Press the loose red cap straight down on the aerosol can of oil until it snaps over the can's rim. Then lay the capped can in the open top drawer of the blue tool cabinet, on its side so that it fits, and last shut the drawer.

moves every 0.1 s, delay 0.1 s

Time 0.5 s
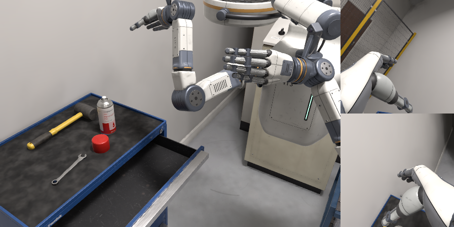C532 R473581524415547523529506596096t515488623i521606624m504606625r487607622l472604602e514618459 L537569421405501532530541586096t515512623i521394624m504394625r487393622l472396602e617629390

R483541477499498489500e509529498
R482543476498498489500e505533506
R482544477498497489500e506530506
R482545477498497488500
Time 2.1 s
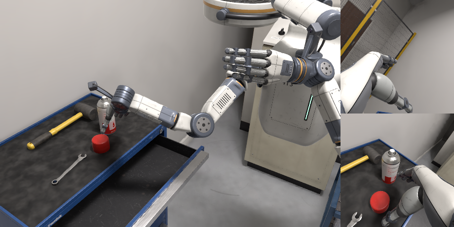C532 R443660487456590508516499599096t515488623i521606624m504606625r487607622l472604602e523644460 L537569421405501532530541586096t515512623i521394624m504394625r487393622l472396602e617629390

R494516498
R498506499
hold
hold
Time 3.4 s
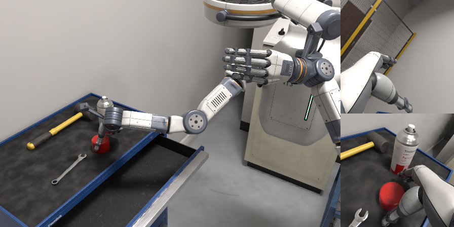C532 R434678488458590507515500599096t515488623i521606624m504606625r487607622l472604602e518645466 L537569421405501532530541586096t515512623i521394624m504394625r487393622l472396602e617629390

R497507500
hold
hold
R500499500t500504501i500495501m500495500r500495500l500497502
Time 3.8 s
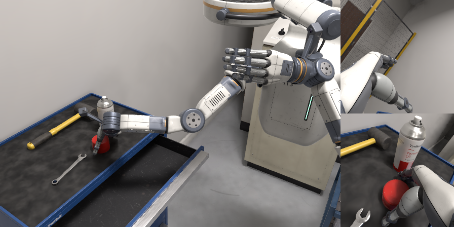C532 R433682488458590507515500599096t515488623i521606624m504606625r487607622l472604602e517645468 L537569421405501532530541586096t515512623i521394624m504394625r487393622l472396602e617629390

hold
Ri500493501m500495500r500495500l500497502
Rt500507500i500494500m500495500r500495500l500496502
Rt500506500i500495500m500495500r500495500
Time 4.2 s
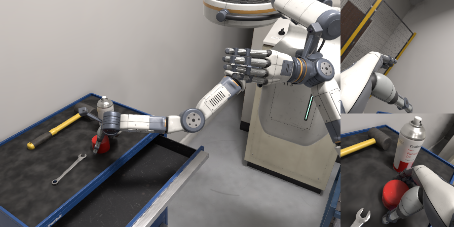C532 R433682488458590507515500599093t515492624i521599626m504601625r488601622l472601604e517645468 L537569421405501532530541586096t515512623i521394624m504394625r487393622l472396602e617629390

Rt500505500i500496500m500495500r500495500l500497502
Rt500505500i500495500m500495500r500495500
Rt500506500i500495500m500495500r500495500l500498501
Rt500506500i500496500m500495500r500495500l500495502
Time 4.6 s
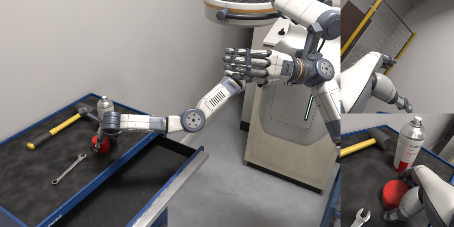C532 R433682488458590507515500599079t515500624i521592625m504595625r488595622l472597606e517645468 L537569421405501532530541586096t515512623i521394624m504394625r487393622l472396602e617629390

Rt500506500i500495500m500495500r500495500l500495502
Rt500506500i500495500m500495500r500495500l500495502
Rt500505500i500495500m500495500r500495500l500494501
Rt500505500i500495500m500495500r500495500
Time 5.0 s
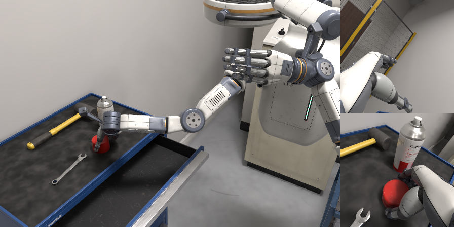C532 R433682488458590507515500599065t515507624i521586625m504589625r488589622l472590609e517645468 L537569421405501532530541586096t515512623i521394624m504394625r487393622l472396602e617629390

Rt500505500i500495500m500495500r500495500l500496500
Rt500499500i500501500m500495500r500495500l500496500
Rt500507500i500497500m500499500r500495500
Rt501525497i500488499m500495499
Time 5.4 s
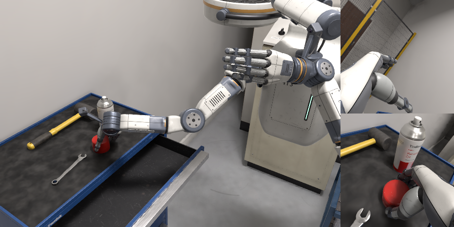C532 R433682488458590507515500599062t515507624i521585625m504584625r488582622l472584609e517645468 L537569421405501532530541586096t515512623i521394624m504394625r487393622l472396602e617629390

Rt503541491i500480497m500491498
Rt503543489i499476497m500487498
R500498500t504542488i499474496m500485497r500498500l500498500
R500489500i499473495m500483497r500497500l500497500
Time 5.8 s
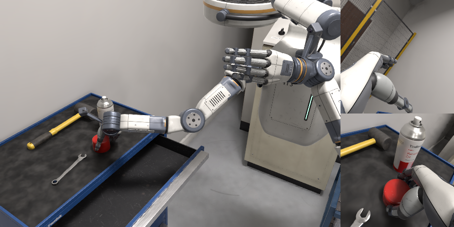C532 R433682488458590507515500599058t515512624i521585625m504586625r488580622l472582610e517645468 L537569421405501532530541586096t515512623i521394624m504394625r487393622l472396602e617629390

R500478500500501500500r500494499
R502464501t503541488
R503453503500502500500
R507449505500503500500
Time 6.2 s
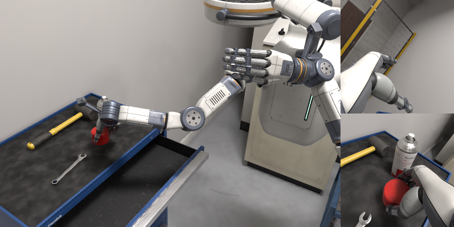C532 R433670488458590507516500599058t516512624i521584625m503585625r487578621l472580610e517642466 L537569421405501532530541586096t515512623i521394624m504394625r487393622l472396602e617629390

R510449509500504500500e495485496
R514450511500505500500e495486497
R517453514500507500500e496484496
R522460517500508500500e501484490
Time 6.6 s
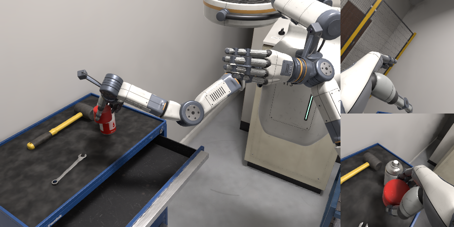C532 R438648493458590510523500597058t516512624i521584625m503585625r487578621l472579610e515635463 L537569421405501532530541586096t515512623i521394624m504394625r487393622l472396602e617629390

R525470520500508500500e505484485
R523483518501508499500e506494490
R517495514501506499500e504502496
R509501508t502543488m501485497r501495500
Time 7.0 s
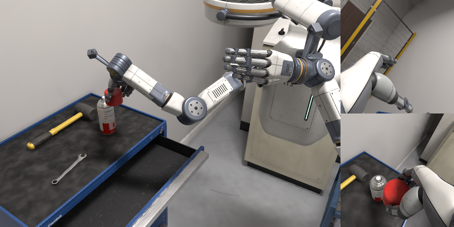C532 R448637501460591514534500594058t516512624i521584625m503585625r487578621l472579610e516630459 L537569421405501532530541586096t515512623i521394624m504394625r487393622l472396602e617629390

R503501502500501500500
hold
R500500500
R498500502
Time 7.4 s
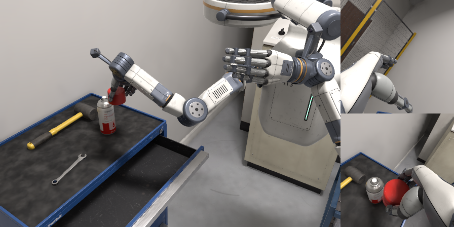C532 R450637502460591515536500593058t516512625i521584625m504585625r488578622l472579610e517631458 L537569421405501532530541586096t515512623i521394624m504394625r487393622l472396602e617629390

R493501508
R486502514
R480502519
R477502522
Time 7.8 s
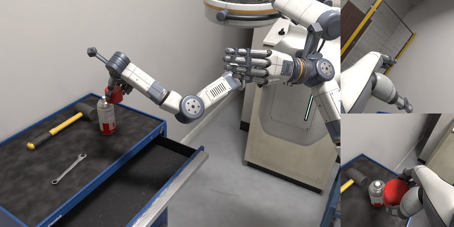C532 R446638506461591515536500593058t516512625i521584625m504585625r488578622l472579610e514630461 L537569421405501532530541586096t515512623i521394624m504394625r487393622l472396602e617629390

R477503524
R478505523
R484510517
R490514510
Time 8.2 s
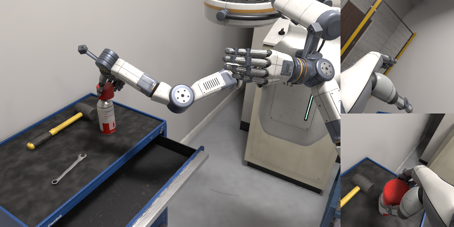C532 R436640516461591515536500593058t516512625i521584625m504585625r488578622l472579610e507625470 L537569421405501532530541586096t515512623i521394624m504394625r487393622l472396602e617629390

R496515504t501543487i499474496
R499514501
R500513500
R501511500
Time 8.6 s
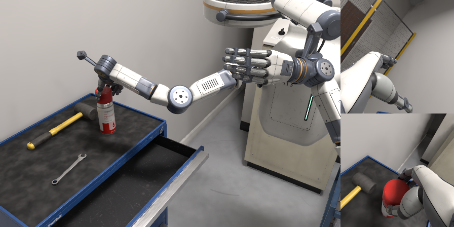C532 R434646518461591515536500593058t515512624i522584625m504585625r488578622l472579610e507627472 L537569421405501532530541586096t515512623i521394624m504394625r487393622l472396602e617629390

R501509500
R500508500
R500506500
hold
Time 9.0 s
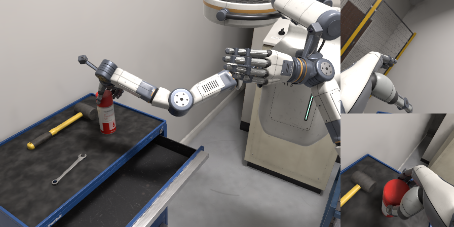C532 R434649518460590515536500593058t515512624i522584625m504585625r488578622l472579610e507630472 L537569421405501532530541586096t515512623i521394624m504394625r487393622l472396602e617629390

hold
R500507499
R500510499
R500513500
R499514500
